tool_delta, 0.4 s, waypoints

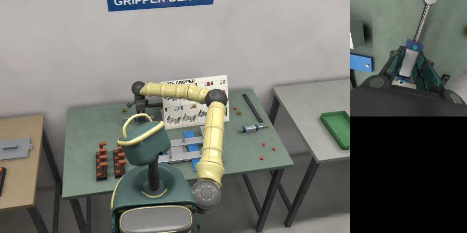R -188 1503 1600, 1 100 1, -13 -1 99, 29. Base. Camera 1568, 1 68 73, 100 -2 0

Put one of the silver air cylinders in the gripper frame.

R406391465500500496492 B500500500
